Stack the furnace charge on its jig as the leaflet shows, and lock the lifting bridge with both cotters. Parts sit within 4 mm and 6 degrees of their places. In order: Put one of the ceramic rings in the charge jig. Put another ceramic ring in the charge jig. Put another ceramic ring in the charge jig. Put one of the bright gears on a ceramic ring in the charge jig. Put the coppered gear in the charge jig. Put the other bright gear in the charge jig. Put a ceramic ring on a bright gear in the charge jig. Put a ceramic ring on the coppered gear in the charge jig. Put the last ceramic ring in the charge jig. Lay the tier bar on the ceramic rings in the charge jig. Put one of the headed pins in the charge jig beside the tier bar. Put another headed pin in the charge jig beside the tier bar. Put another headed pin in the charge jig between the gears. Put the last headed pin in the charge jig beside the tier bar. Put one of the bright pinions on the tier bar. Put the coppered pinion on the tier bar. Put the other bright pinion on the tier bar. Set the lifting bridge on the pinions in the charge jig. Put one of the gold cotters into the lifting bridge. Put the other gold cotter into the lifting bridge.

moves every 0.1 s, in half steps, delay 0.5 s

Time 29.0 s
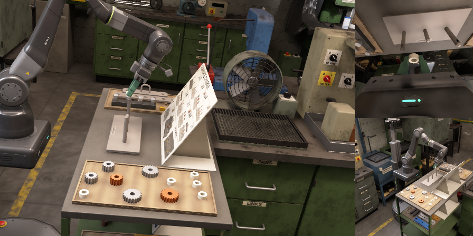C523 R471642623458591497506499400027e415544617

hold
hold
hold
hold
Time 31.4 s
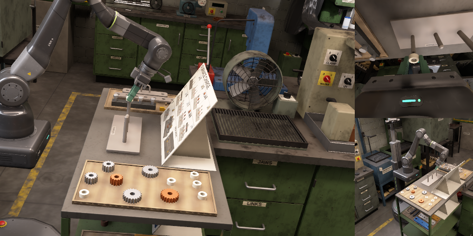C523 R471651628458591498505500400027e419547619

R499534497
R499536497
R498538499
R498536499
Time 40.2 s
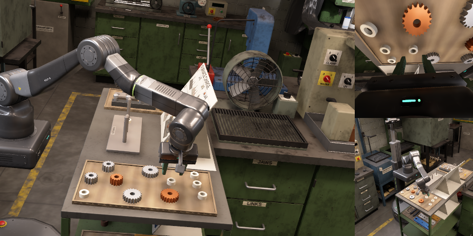C523 R519668530495591542401500487044e451586559

R499514502
R497508501
R497504501
hold
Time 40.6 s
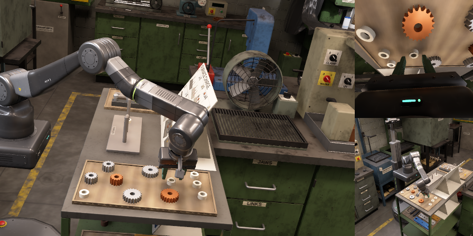C523 R519673530495591542401500487044e452588558

R497500501500500500475
hold
hold
hold
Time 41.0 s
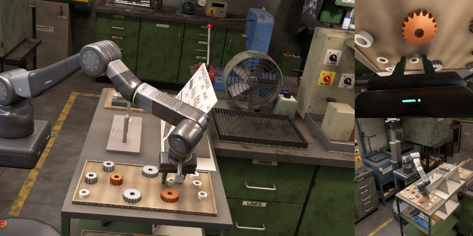C523 R519676530495591542401500487044e452589558

hold
hold
hold
hold
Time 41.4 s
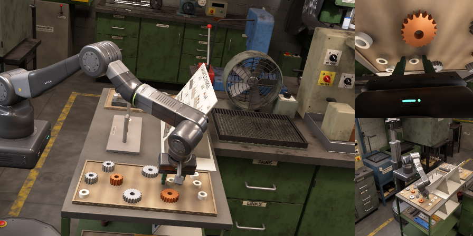C523 R519676530495591542401500487036e452590558

R499492504
R499484504
R497474503
R494466504
R490454511
R482448519
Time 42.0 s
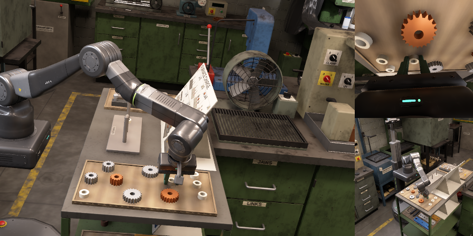C523 R519676530495590542401500487027e452589558

R472444530
R461446541
R451446552
R444446560
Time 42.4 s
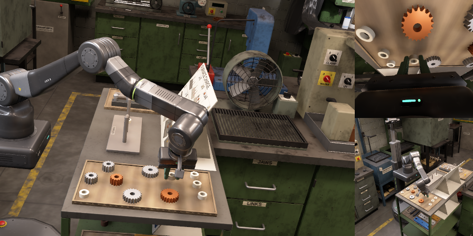C523 R518669531495591542401500487027e450585559

R440442563
R440440565
R441444566
R445450569
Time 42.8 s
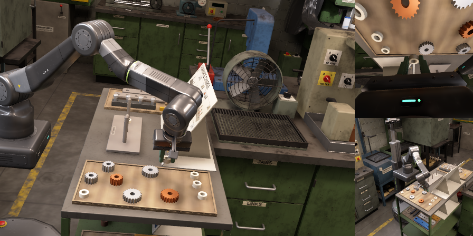C523 R510658539495591542401501487027e442571565

R444462575
R444472577
R443480579
R444488577
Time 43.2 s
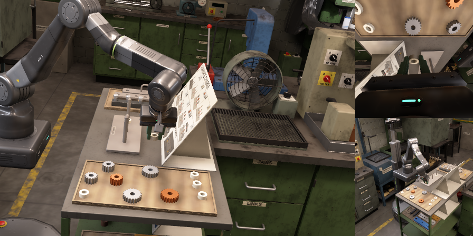C523 R498645553495591542401501487027e429555575

R449498573
R459506566
R468512552
R475516538
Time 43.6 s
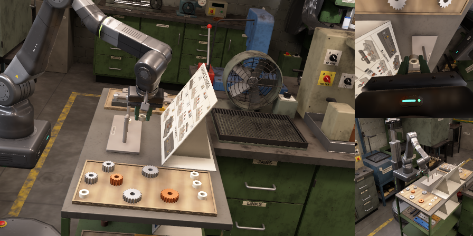C523 R486639570495591542401501487027e415545585

R483516522
R490516509
R497512503
R497508501
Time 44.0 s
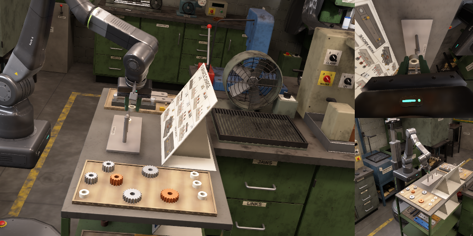C523 R477640584495591542401500487027e406540592

hold
R498500499
hold
hold
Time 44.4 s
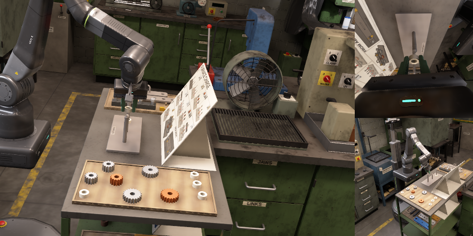C523 R475644587495591542401500487027e406540593

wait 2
R497500501
R496502499
R494506498
R494508498
R494508498
R494510498
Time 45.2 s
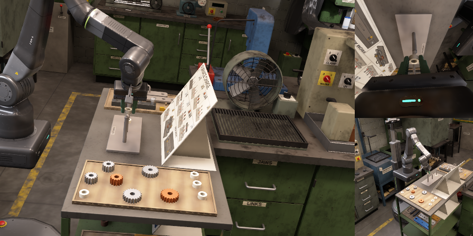C523 R475645587495591542401500487027e406540592

R494512498
R496514499
R497516501
R497520501
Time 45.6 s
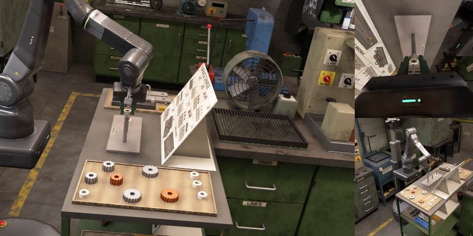C523 R474646586495591542401500487027e407540592

R496530499
R499534497
R499536497
R498538499
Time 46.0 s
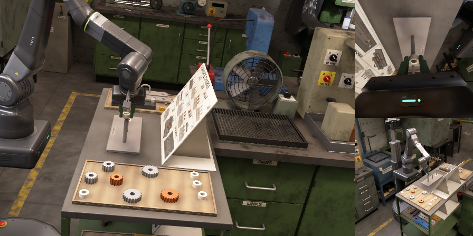C523 R474649586495590543401501487027e408541592

R497540501498500499500
R497542501
R497538503
R499534504
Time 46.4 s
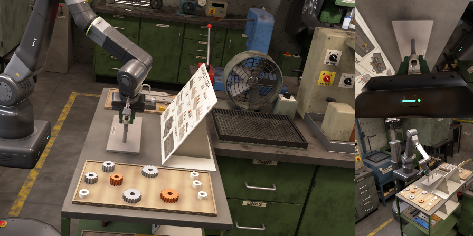C523 R474657586494590542401500486027e413543591

R497534503
R497532501
R497524501
R497518501
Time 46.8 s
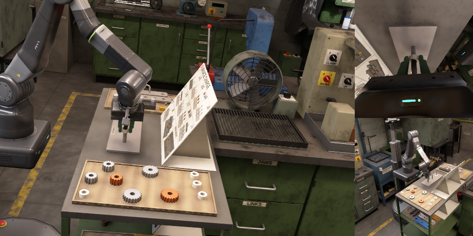C523 R474666586494591542401500486027e418545590

R498510499
R496504499
hold
R497500501
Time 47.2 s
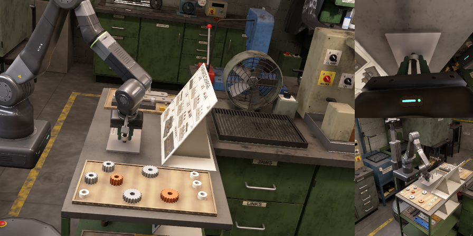C523 R474673586495591542401500487027e422548589

hold
hold
R497498501500500500517
hold
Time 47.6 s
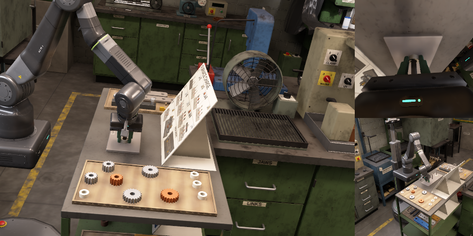C523 R474674586495591542401500487027e423549588

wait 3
R499496497
R500490496
R499478491
R500468487
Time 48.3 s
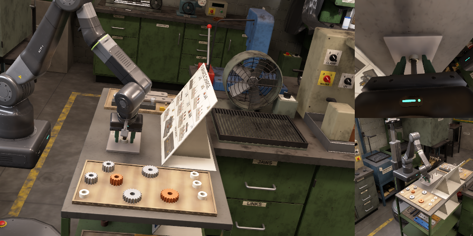C523 R474674586495591542401500487044e424549588

R499460480498498499500
R498456471498494499500
R494454464496490499500
R491452456494486498500
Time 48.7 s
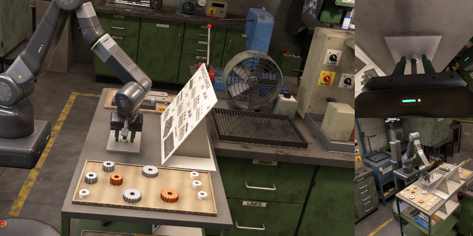C523 R474672585495591542401500487044e422548588

R486454450492480499500
R486458446488478498500
R486464450490480498500
R487470461492482497500
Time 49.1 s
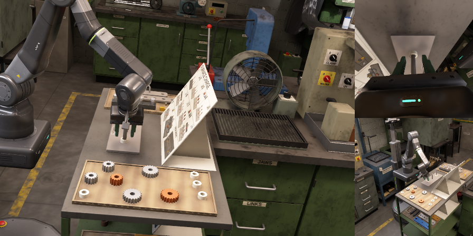C523 R474663579494591540402501483044e417545587

R491480471494486498500
R494488483496492500500
R496494492
hold
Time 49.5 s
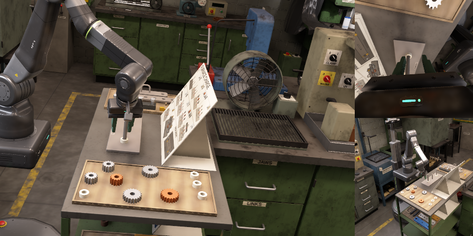C523 R471654567490594532405500468044e412543586

hold
hold
R496500494499498497500
R492500482497494497500
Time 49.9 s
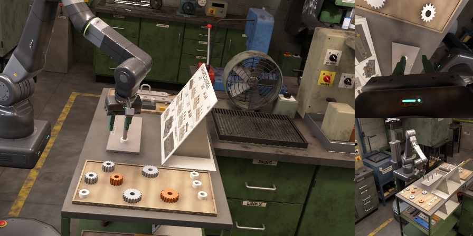C523 R470651563488595529408500461044e411543586

R490504464495490496500
R487508448493484495500
R485512431492480493500
R482512417490476492500
R478514409488474491500
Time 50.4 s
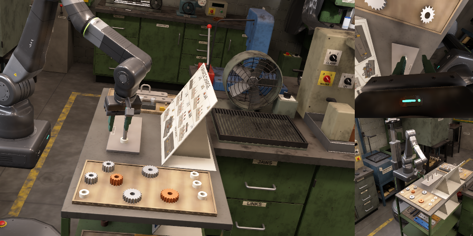C523 R469651561488595527409501459044e411542585

R475514407488474491500
R474514403489472490500
R475514401489472490500
R476516404486472491500
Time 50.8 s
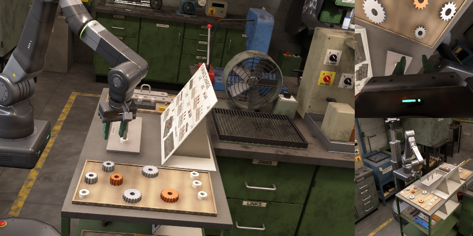C523 R466654546490597520416502446044e411544580

R478516409486474491500
R481518418488476491500
R483522430492480493500
R487524448493486495500
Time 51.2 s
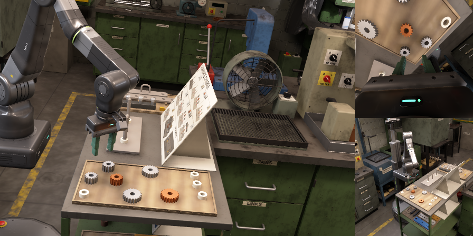C523 R461657524494599511429503430044e411546572

R490526464492490497503
R494524483
R496524494498498499500
R497518501
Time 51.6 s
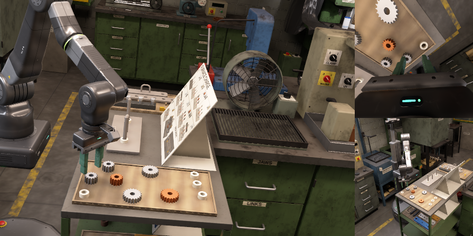C523 R457662505499600503443502418044e412549564

R497510503501500498503
R497504503501500498503
R497500501500500500495
hold
